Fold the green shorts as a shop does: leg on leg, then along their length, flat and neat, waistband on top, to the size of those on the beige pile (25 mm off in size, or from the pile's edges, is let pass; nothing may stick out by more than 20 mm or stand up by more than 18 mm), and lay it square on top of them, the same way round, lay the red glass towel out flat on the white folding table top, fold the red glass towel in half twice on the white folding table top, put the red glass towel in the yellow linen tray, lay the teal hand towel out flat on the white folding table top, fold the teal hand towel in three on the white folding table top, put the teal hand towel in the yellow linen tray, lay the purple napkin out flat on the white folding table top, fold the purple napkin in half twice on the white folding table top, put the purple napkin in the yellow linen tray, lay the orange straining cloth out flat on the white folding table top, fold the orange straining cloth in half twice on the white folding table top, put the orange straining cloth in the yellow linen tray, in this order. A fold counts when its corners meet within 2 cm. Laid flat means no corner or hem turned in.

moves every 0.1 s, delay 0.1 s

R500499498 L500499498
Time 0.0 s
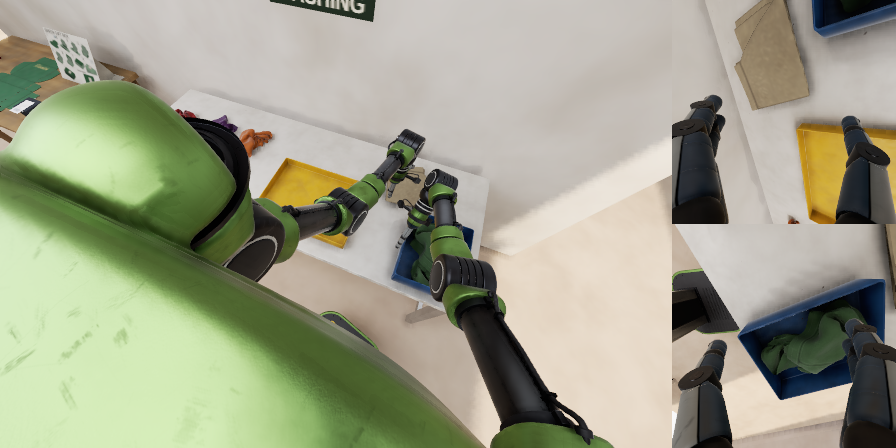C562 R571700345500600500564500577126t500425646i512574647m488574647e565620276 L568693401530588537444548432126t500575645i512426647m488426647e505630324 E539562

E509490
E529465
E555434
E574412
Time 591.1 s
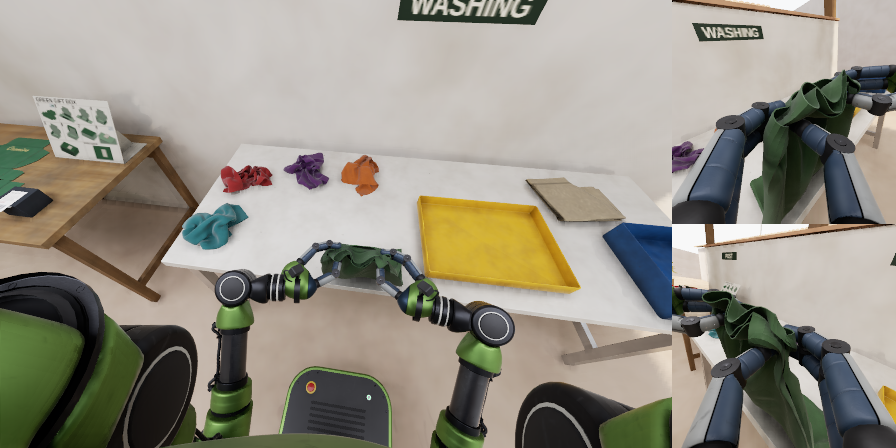C552 R532618316446495584582474552000t500491645i512506647m488506648e548651204 L504618321577495563562526426000t500507645i512493647m488490647e449650219 E508552

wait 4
R501503498500499499500 L499503498500500501500
R501506497 L499506496500501501500
R501511495500498498500 L498511494499502502500
R501514494499497498500 L497514493499503502500
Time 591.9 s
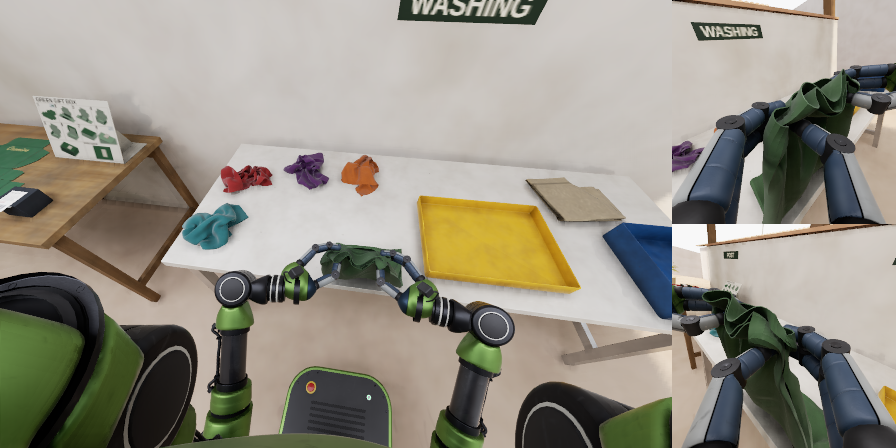C552 R532620315445495583581473552000t500491645i512506647m488506648e548651204 L504620320578495563562527426000t500507645i512493647m488490647e449650218 E508552

R501517493499496498500 L497517493499503503500
R501517494498496498500 L497518494499504503500
R501518495498496498500 L497519495499504503500
R502519497497496497500 L498519497498504503500
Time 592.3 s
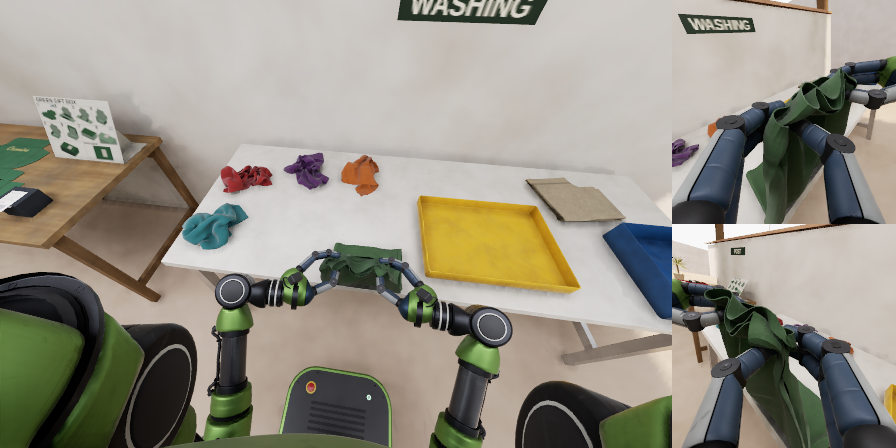C552 R532625313441498581578473557000t500491645i512506647m488506648e546650204 L503625318580499559557527423000t500507645i512493647m488490647e450650217 E508552

R502520497496495497500 L498519497497505503500
R502520498496495498500 L498519498496505503500
R502519499495495498500 L498519499496506503500
R502518499495495498500 L498519500496506504500
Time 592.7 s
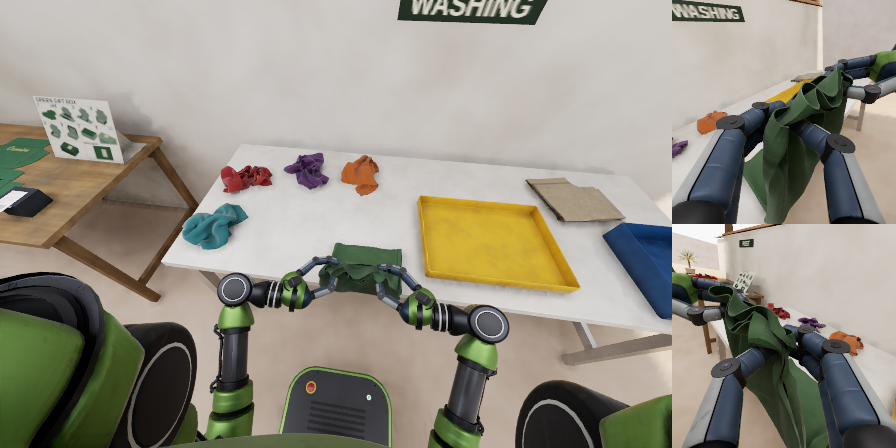C552 R532632312436503577574473562000t500491645i512506647m488506648e546651205 L502632317584504555552526419000t500507645i512493647m488490647e451650218 E508552

R502516499496495498500 L498516500497505503500
R501512500497496499500 L498513500497503502500
R501508500 L499508499498502501500
R501503499499499499500 L499504499499501501500
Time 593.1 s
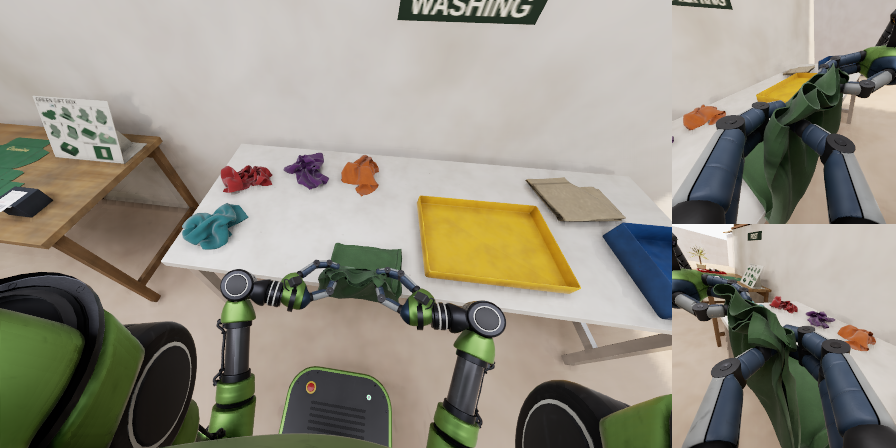C552 R532637312432507573570475567000t500491645i512506647m488506648e547651208 L502638317586508550547524415000t500507645i512493647m488490647e451651220 E508552

hold
hold
hold
hold
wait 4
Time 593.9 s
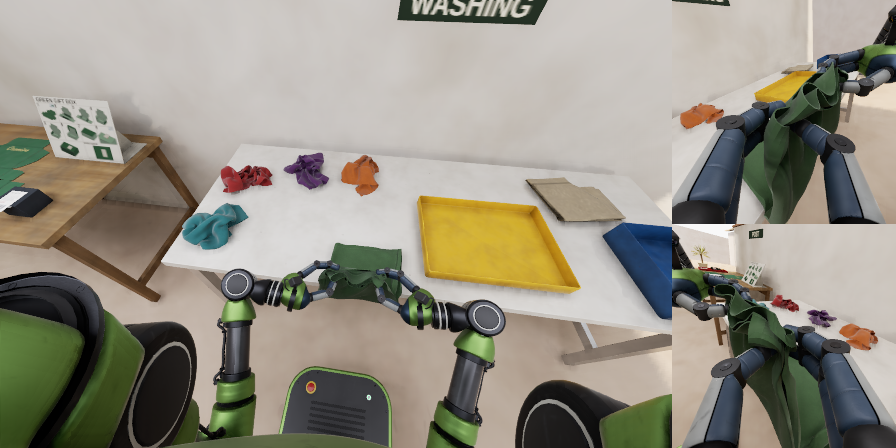C552 R532638312432508573569475568000t500491645i512506647m488506648e548652208 L502638317587509549546524414000t500507645i512493647m488490647e451651221 E508552

R501500505497500502500 L500499505497500499500
R501500511493499504500 L501499510493500498500
R501501519489498506500 L502500518488499497500
R502502525485498508500 L502501524484499496500
R503502528483498510500 L502502527482499495500
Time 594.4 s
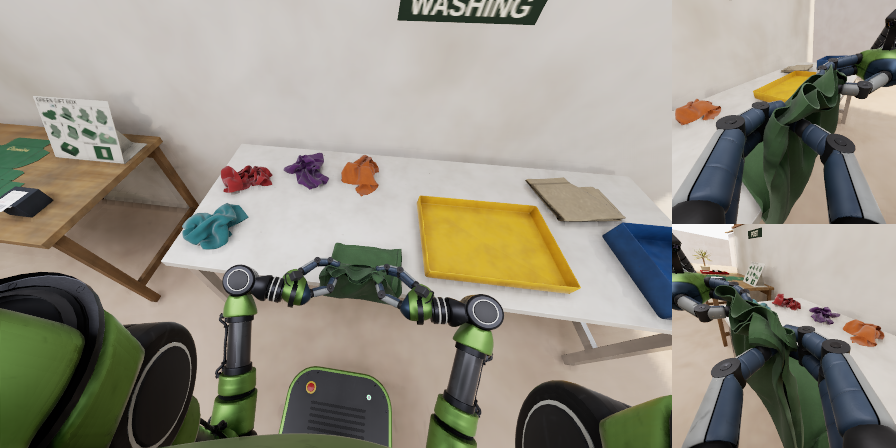C552 R532638316431510571569483570000t500491645i512506647m488506648e550653213 L503638320587511548546517413000t500507645i512493647m488490647e451652225 E508552

R503503529482497510500 L502503528481499494500
R503503529482497510500 L502503528481499494500
R503504529482498509500 L502503528480500495500
R502505528481498508500 L501504528480501496500
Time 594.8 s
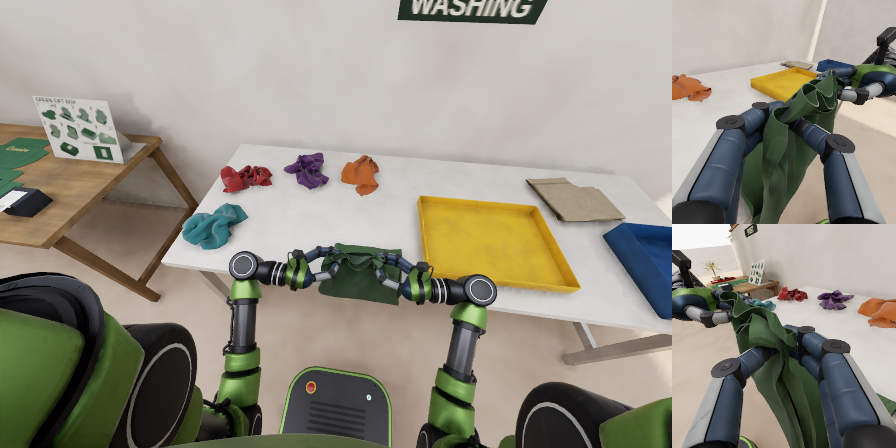C552 R533639326427516566567506574000t500491645i512506647m488506648e556655224 L504640329587516546548494412000t500507645i512494647m488490647e450654236 E508552

R502507528481498507500 L501506528480501497500
R503509528481498507500 L501509528480501498500
R503511528480498507500 L501511528480502498500
R503513528480499506500 L501512528479502498500
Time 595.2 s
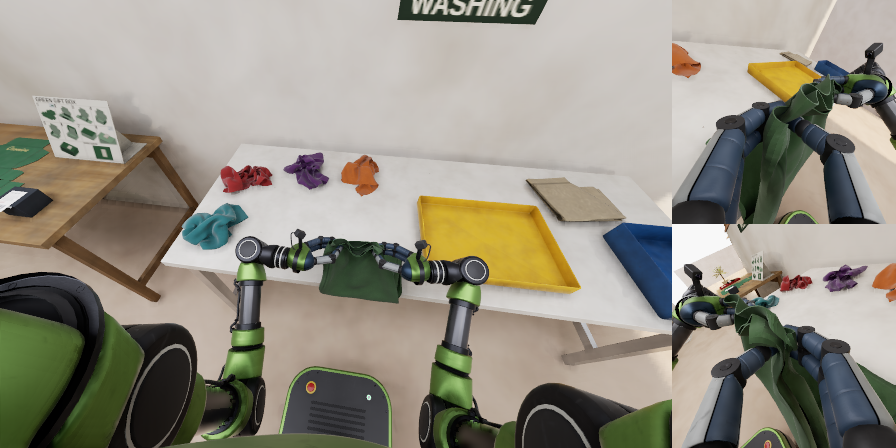C552 R534642336423524559564529571000t500491645i512506647m488506648e560655236 L505642339589524540546471416000t500507645i512494647m488490647e449655248 E508552

R503514527480499506500 L502514528479502498500
R503516527481498506500 L502515527480502498500
R503516526481498506500 L502516526480502498500
R503517526481498506500 L501517526480501498500
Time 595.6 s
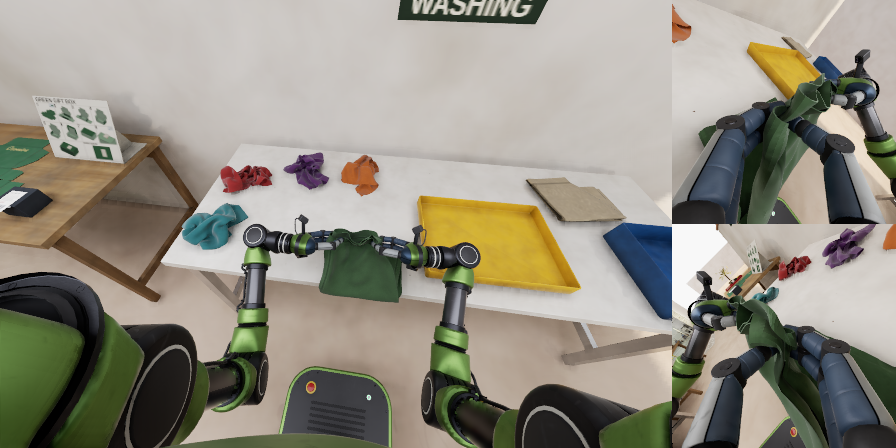C552 R535648345419531551559551563000t500491645i512505647m488505648e564654247 L505647349590531530542450425000t500507644i512494647m488490647e449654260 E508552

R502517526480499505500 L501518526480501499500
R502519525480500503500 L501519526480500501500
R502520525481501501500 L501520526481499503500i500525486
R502522524482502499500 L500521525482498505500
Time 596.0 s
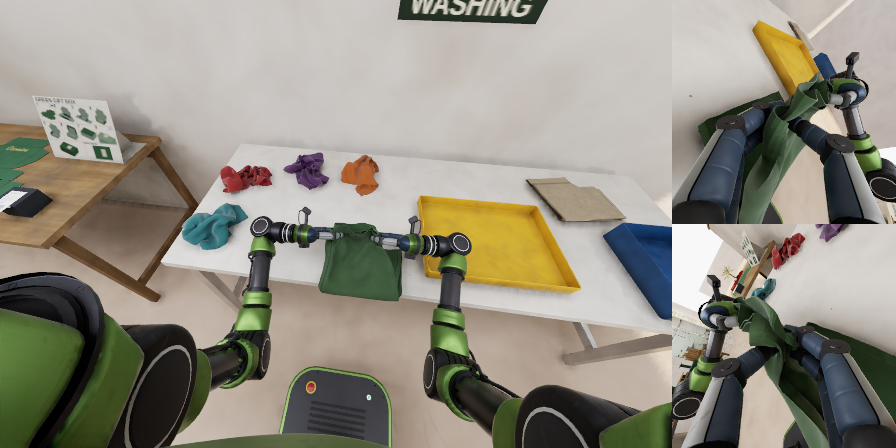C552 R536654355416536541553568550000t500491645i512505647m488505648e567651258 L506654358591536520540432438000t500507644i512494646m488490647e449652271 E508552

R502524523482502499500 L500523523483498505500
R502525521482502499500 L500524522483498505500
R502525520483502499500 L501526521483498505500
R501526518483502498500 L501527519483498505500
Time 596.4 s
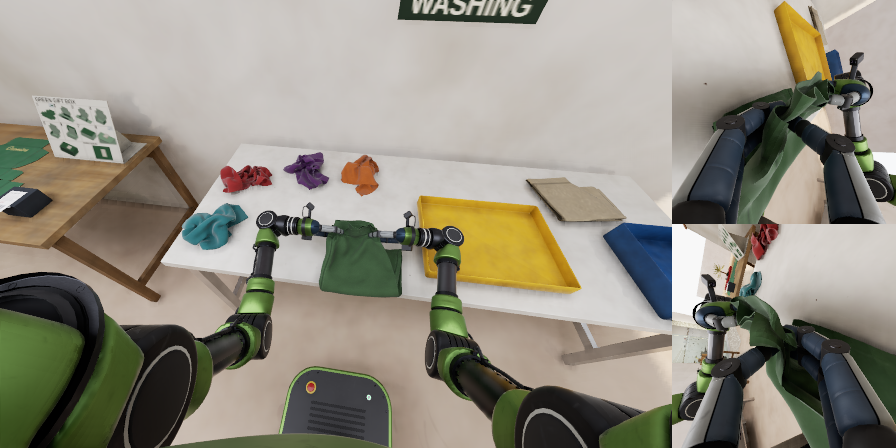C552 R537663363417544533554577533000t500491645i512505647m488505648e569647267 L507663367589544513545423455000t500507644i512494646m488490647e449649280 E508552

R501528516483503497500 L501528517484497506500
R502529514483503496500 L501529514485497507500
R502529511485504495500 L501529511486496508500
R502524508488503495500 L500525508489496507500
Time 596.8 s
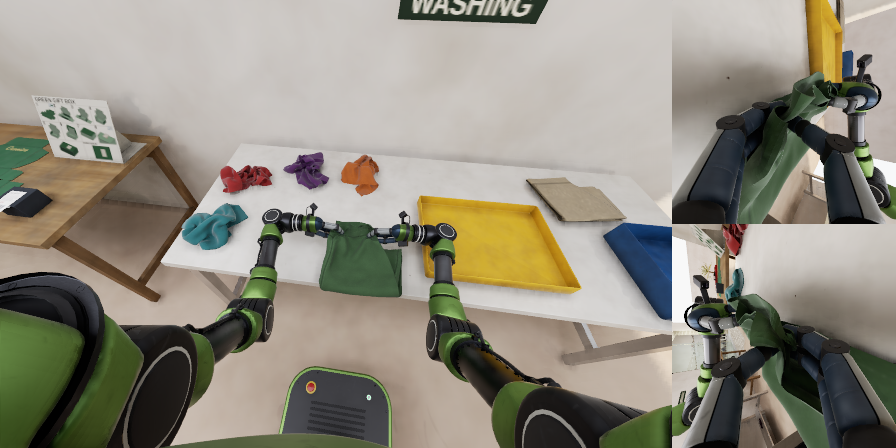C552 R537673369418552525556581515000t500491645i512505647m488505648e570643275 L507673373585552505551419472000t500507644i512494646m488490647e450646289 E508552

R501519505491503496500 L500519505492497506500
R501511502494502497500 L500511502
L500505500498499502500
hold
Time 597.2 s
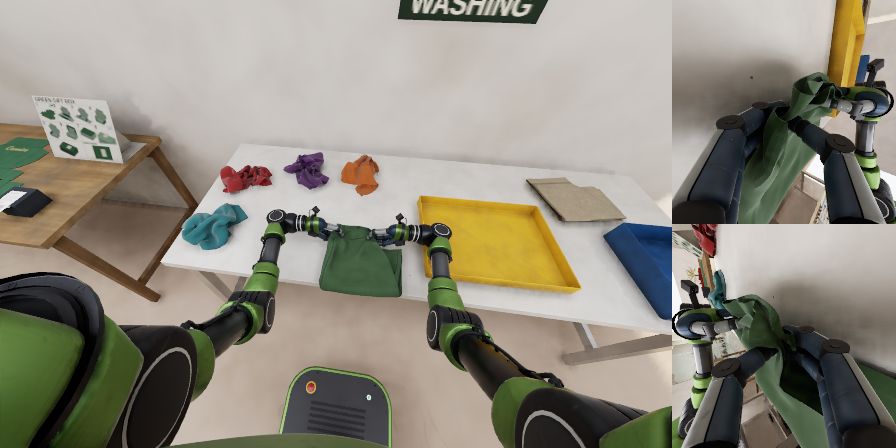C552 R537681371421558521560580502000t500491645i512505647m488505648e571641279 L507681375581558502558420483000t500507644i512494646m488491647e450644292 E508552

L499499499
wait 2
R500500499 L499499499
R500502499500500499500 L499501498500500501500
R500504500499500499500 L498504498499500502500
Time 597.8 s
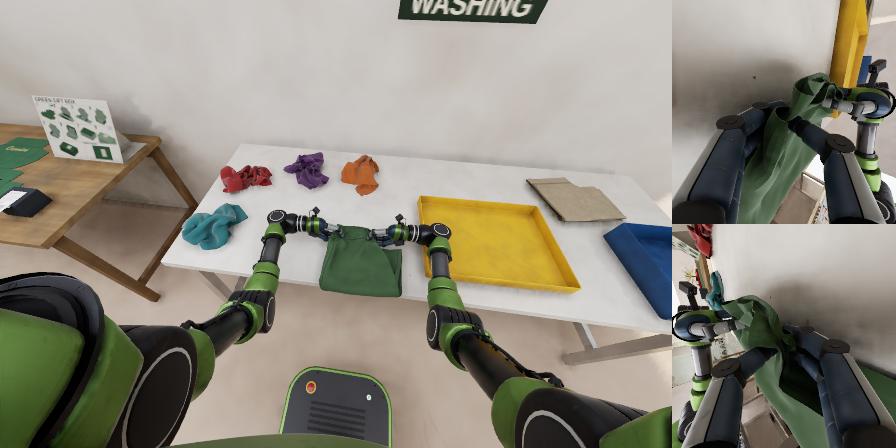C552 R537682371422559520561579501000t500491645i512505647m488505648e571641279 L508682375581559502558420484000t500507644i512494646m488491647e450644292 E508552

R500505500499500498500 L498506497499500502500
R500505499499500498500 L498505497499500502500
R501503499499500498500 L499504498499500502500
R501501499
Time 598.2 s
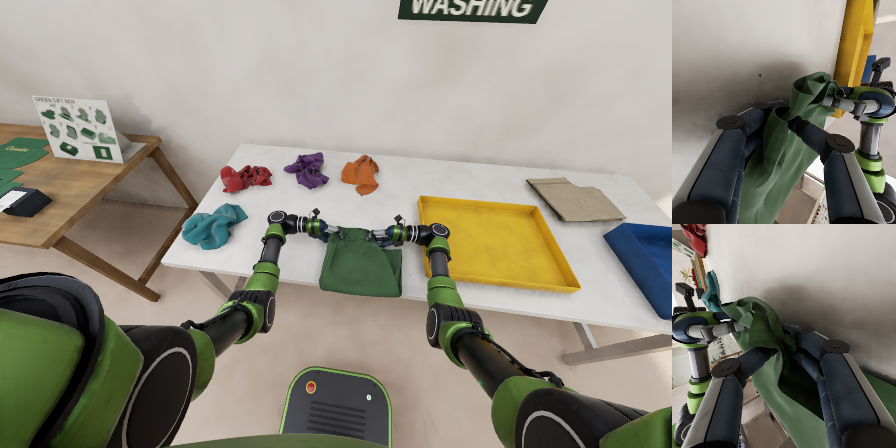C552 R537684372423561519562578500000t500491645i512505647m488505648e571641280 L507684375580561501560421485000t500507644i512494646m488491647e450644292 E508552

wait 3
Rt500528483i500477487m500476486 Lt500473483i500522488m500523488
Rt500513492i500491494m500491493 Lt500488493i500508495m500511494
Rt500495499i500508499m500508498 Lt500507499i500493499m500496498
Rt500489501i500514500m500514499 Lt500513501i500487500m500490500
